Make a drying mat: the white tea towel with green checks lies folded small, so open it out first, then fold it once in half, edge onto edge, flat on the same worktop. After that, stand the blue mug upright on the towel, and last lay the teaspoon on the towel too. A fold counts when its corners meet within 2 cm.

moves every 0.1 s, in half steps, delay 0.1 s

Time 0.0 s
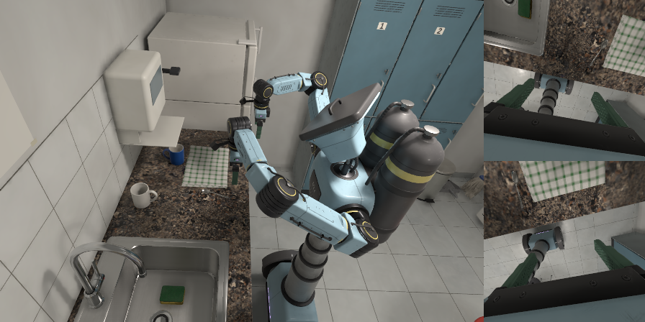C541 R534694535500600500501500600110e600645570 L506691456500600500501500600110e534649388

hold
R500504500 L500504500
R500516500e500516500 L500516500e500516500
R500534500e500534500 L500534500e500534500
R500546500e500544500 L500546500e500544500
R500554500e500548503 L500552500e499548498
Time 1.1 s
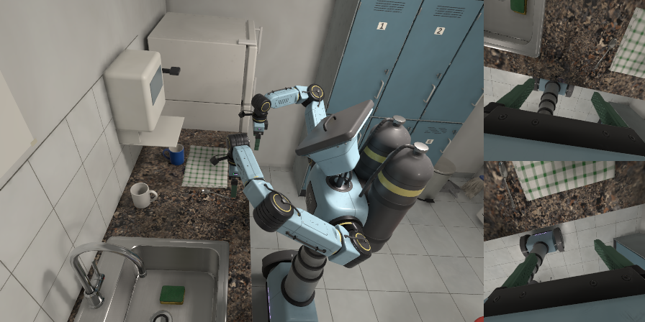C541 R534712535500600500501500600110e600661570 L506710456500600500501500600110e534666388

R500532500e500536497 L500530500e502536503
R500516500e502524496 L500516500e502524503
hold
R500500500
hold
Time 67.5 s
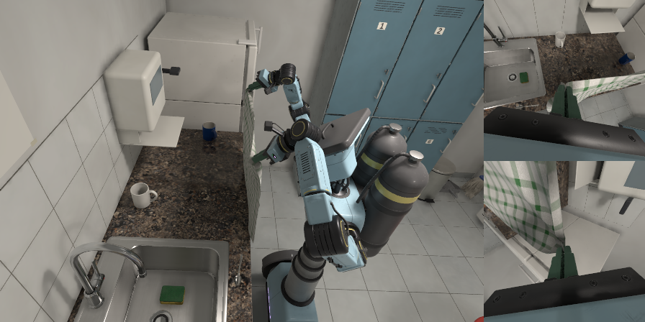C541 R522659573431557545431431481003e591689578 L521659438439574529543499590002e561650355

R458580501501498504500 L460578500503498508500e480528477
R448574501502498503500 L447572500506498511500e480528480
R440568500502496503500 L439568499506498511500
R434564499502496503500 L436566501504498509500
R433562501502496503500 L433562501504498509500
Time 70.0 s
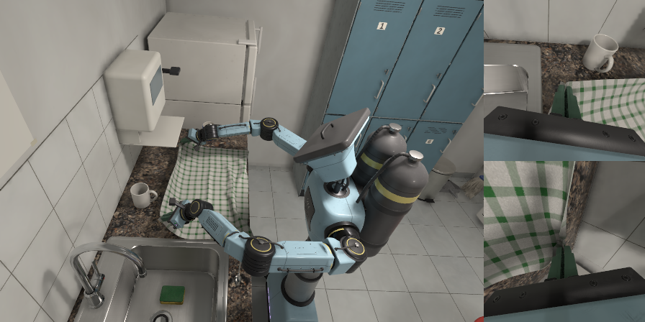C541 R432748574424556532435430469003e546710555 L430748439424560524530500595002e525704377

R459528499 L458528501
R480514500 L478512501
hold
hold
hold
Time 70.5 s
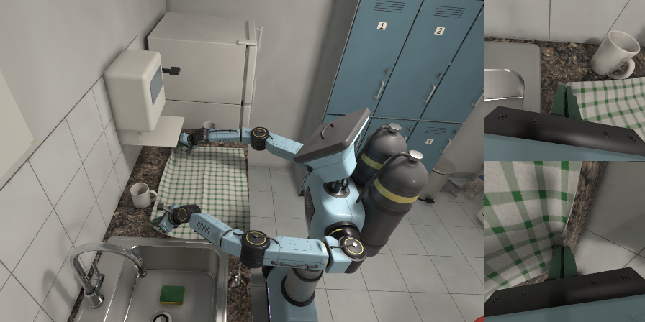C541 R424753574424558531435431468003e540714547 L423753439425562524530499595002e524709383

R498498501
hold
hold
hold
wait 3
R500500500500500500540 L500500500500500500540
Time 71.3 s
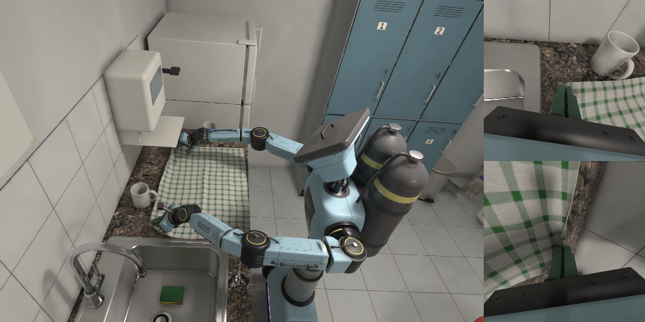C541 R424753574424557531435431468003e540714547 L423753439425562524530499595002e524709383

R500500500500500500540 L500500500500500500540
R500500500500500500538 L500500500500500500540
L500500500500500500527
hold
hold
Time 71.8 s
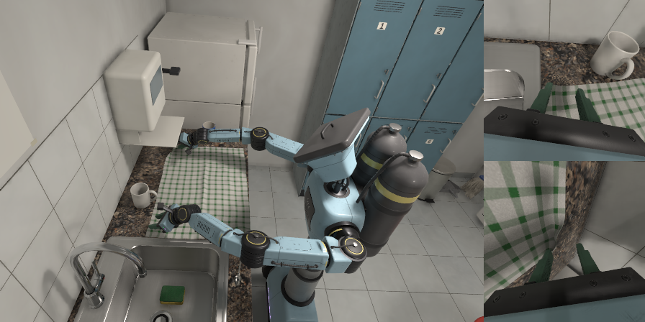C541 R424753574424557531435431468046e540714547 L423753439425562524530499595046e524709383

R504492499 L503494498
R519462496 L516470495
R536436495497500500500 L531448491
R548438497492506499500e546454551 L544448492498498494500
R552456499484512499500 L549464495497498490500
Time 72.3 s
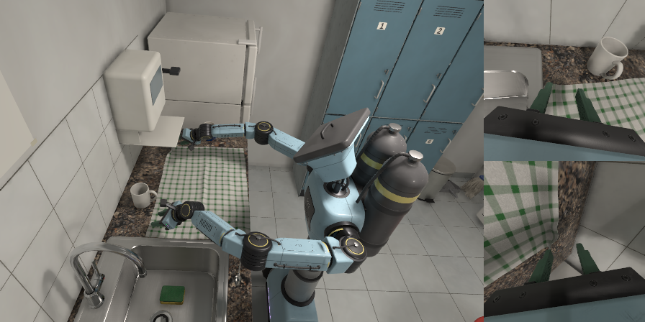C541 R430743574424558531435430470046e545709553 L428745438425562524530500595046e525704378

R553474500479516498500 L553476500496498485500
R555482503475518497500 L557482499495496484500
R555482503475520497500 L562484499494496482500
R551484501476518498500 L557486499495498484500
R531492501486510498500 L533492497
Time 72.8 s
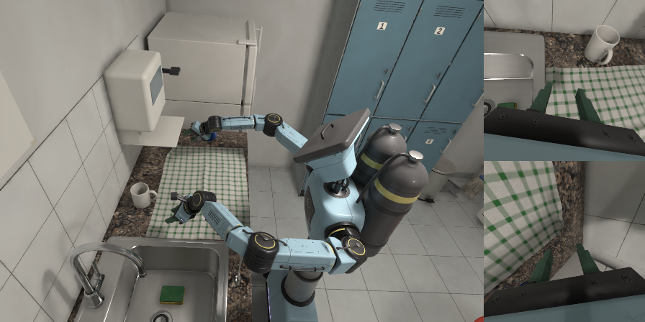C541 R446736574431566529430428498046e558703566 L444739438435573519527499596046e527693370

R510498503494504499500
L500502500499500498500
R499502498
hold
hold
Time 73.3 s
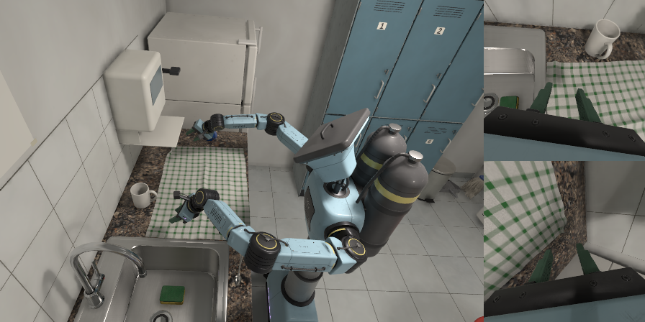C541 R447736574432567529430428501046e559702566 L446738438436574518527500596046e528692370

L498500501
R504500502497504500503 L504500502500498500503
R519500506486518495500 L524502502498498494500
R537500509474532492500 L542502499497496490500
R544502509468540491500 L549502498499494488500
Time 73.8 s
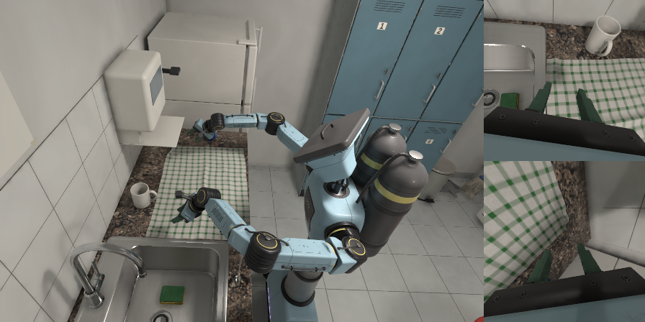C541 R450736575436571530429431512049e559702567 L449739438438576517526500597049e528692370

R546502511468540491500 L550504500498494487500
R544502512468540491500 L550504500498496487500e506480495
R543502510468540491500 L550502500498496487500
R543502507468540491500e508492504 L550504500498494487500
R545502506468540491500e509492506 L548504501498494487500
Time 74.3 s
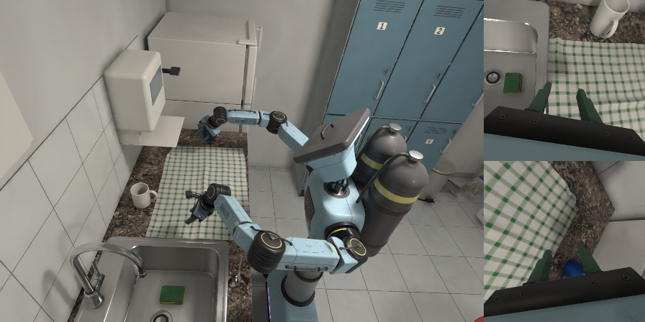C541 R462736577453584527438447557049e561701568 L463739438446583513521499598049e530687367

R546504508468540491500e512492506 L548504501498496487500
R546504508468540491500 L550504500498496487500
R548504507468540491500 L550504500498496487500
R545504503468540491500 L548502501498494487500
R544506505468540491500 L548506501496494488500
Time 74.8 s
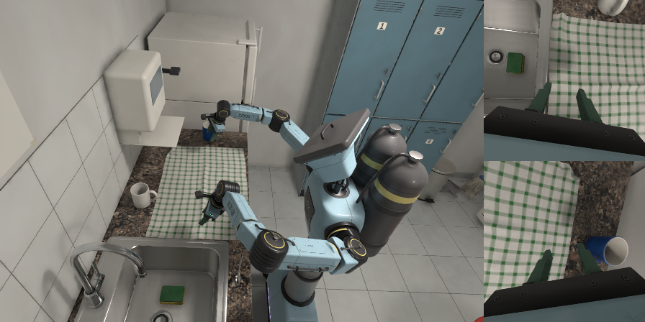C541 R475737579469594515462473589049e565700570 L476741438456589509517499599049e531684366

R546510505472538489500 L551508501496494485500
R562514509479530486500 L567512502497494482500
R580520512488522481500 L586518500498492481500
R591530514493514478500 L597524499499492478500
R595536513496512475500 L598528501497490477500e502496499
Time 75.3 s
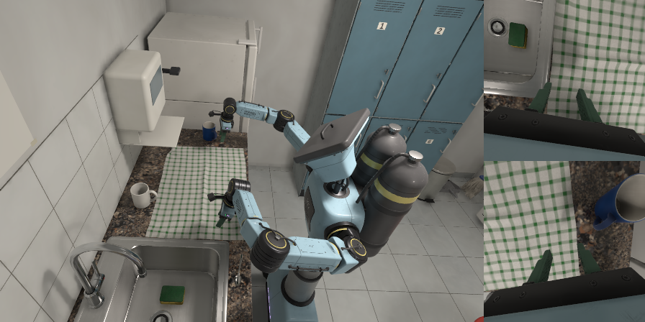C541 R492741581484599503488495599049e572702574 L495744438470595504510499600049e532683365

R598540514498512474500 L600530502497490477500e500496503
R595538513496510475500 L595528503499492478500e498502504
R577532509497508480500 L578524501498492481500
R553522507498506484500 L556518501499494486500
R525510503 L527508502
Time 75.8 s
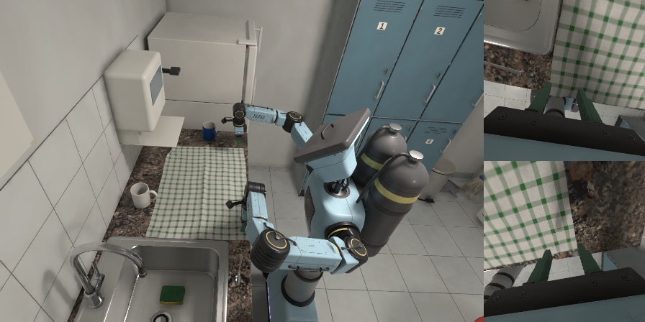C541 R516751584505600501497499600049e586707580 L519751439487599501502500600049e531683365

R508504501
hold
hold
hold
R502506499500500500497 L502506499499500498497
R509534498500498503500 L512534499499500496500
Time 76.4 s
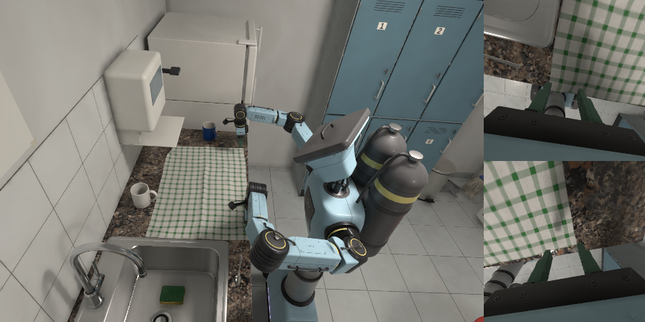C541 R518752585507600501497500600047e588708580 L521752439489599501501499600048e531683366

R517562500500496507500 L520562500500500493500
R513560500 L517560502501500494500
R504542499 L506542501
R499522498 L502522499
hold
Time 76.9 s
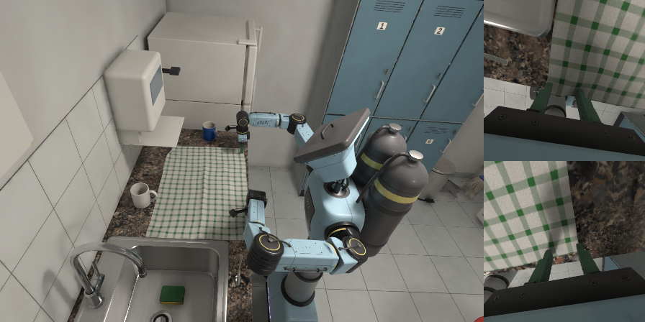C541 R520763584504600501496499600046e592710581 L524764439493600500501500600046e529690367

L500500500
hold
R500500500
hold
hold
R500504500 L500502500
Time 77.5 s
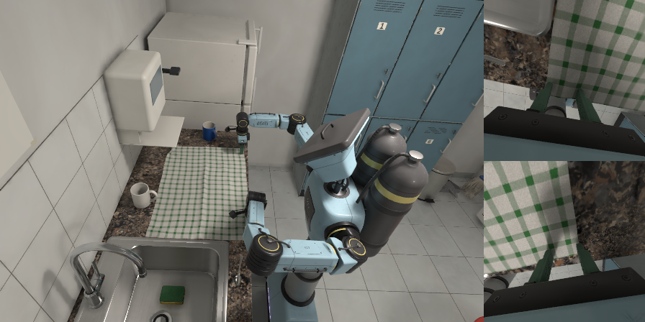C541 R520764584504600501496499600046e592711581 L524765439493600500501500600046e529691367

R500506500 L500506500
R500506500 L500506500
R500506500 L500506500
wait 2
R500506500500500500490 L500506500500500500490
R500506500500500500490 L500506500500500500490
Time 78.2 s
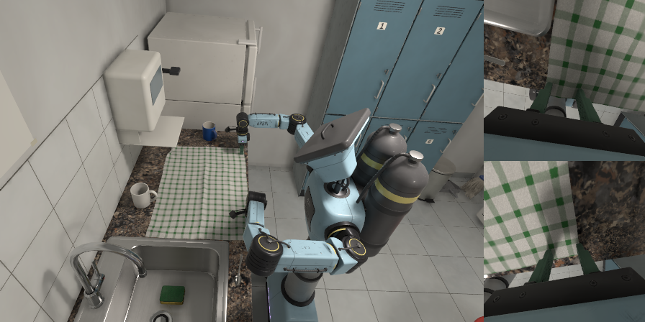C541 R520765584504600500496500600045e593711581 L524765439493600501501499600046e528691367

R500506500500500500490 L500506500500500500490
R501506502502500499490 L500508500500500500490
R501506502502500499490 L500506500500500500490
R500506503502500499490 L500506500500500500490
R501506504502500499490 L500508500500500500490
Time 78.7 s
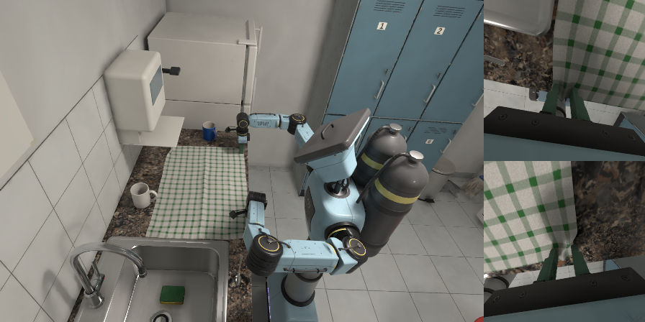C541 R520765584504600500496500600026e593711581 L524765439493600501501499600021e528691367

R501506504502500499491 L500508500499500498491
R501506504502500499491 L499506498499500498494
R501506504502500499495 L500506497498500501495
R501506504502500499495 L499506496498500501500
hold
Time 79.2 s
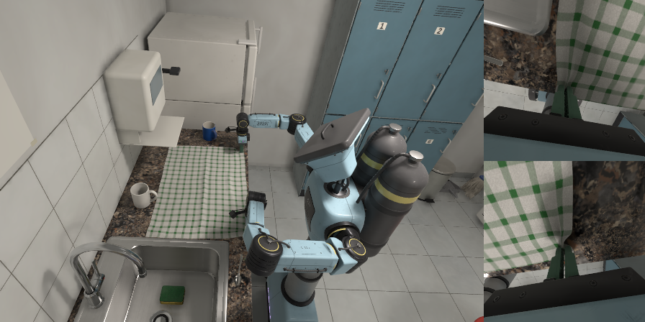C541 R520765583504600500495500600003e592711581 L524765440493600502501498600003e528691367

hold
hold
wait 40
R492464503502502509500 L488466501496500505500
R485424496500504517500 L476424508496500511500
R483406498501506522500 L475406507497502512500
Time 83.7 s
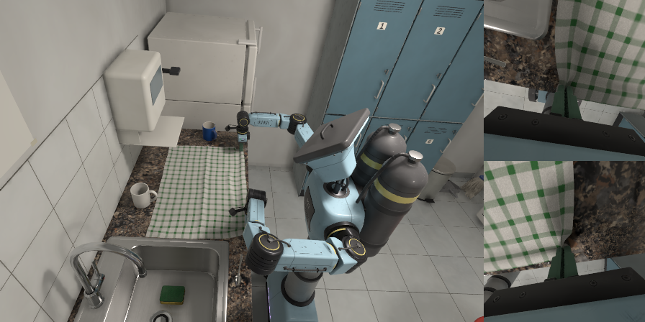C541 R519760583500600499496501600003e593711582 L522760440490600501501499600003e529689367

R483406498501506522500 L478408504498502514500
R483410500503506523500 L478412501499504516500e523446497
R481410502503506528500 L478410501500506517500
R483406500502508529500 L477404500502508519500
R483400500501508527500 L477402500502506519500
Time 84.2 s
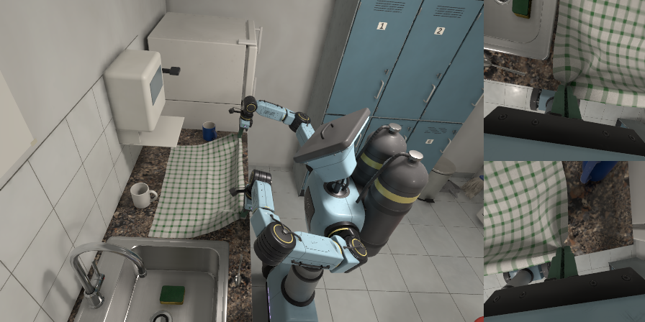C541 R514732582474597502503499600003e597708582 L516732441474597503507499600003e536673366

R481398502501508527500 L476400501500506517500
R481400502502508526500 L476400501500506517500e529456498
R483404500503506528500 L477404500500506517500
R483404500503506530500 L480406500500508520500
R487404502501508527500 L483408500502508519500
